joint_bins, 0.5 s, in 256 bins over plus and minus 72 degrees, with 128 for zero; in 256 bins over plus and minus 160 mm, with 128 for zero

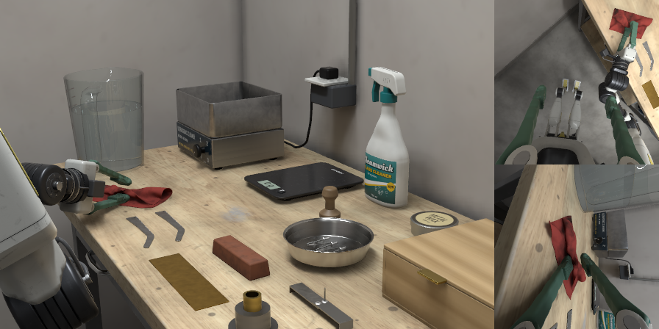R joints 39 18 -44 108 53 -45 -88, 670 -232 928, 93 -14 -34, 34 -4 94, 18. L joints 163 -1 -104 100 -66 43 -166, 433 -28 1208, 0 0 -100, 0 -100 0, 124. Torso joints 466. Camera -558 -918 1392, 91 30 -29, 31 -95 -3

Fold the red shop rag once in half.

125 126 127 137 139 125 115 37 128 128 128 128 128 128 128 255 128
